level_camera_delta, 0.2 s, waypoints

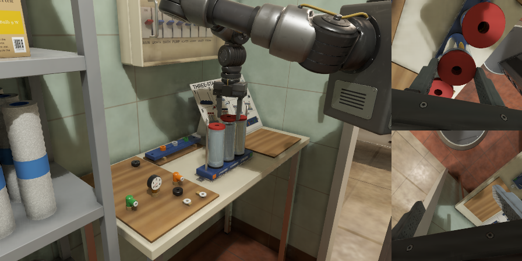R 577 58 967, 0 100 0, -95 0 -31, 110. L 121 288 965, 0 100 0, 92 0 -39, 59. Base. Camera 481, 0 34 94, 100 -1 0

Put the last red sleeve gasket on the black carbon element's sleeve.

R500500500 L500502500500500500494 B500500500
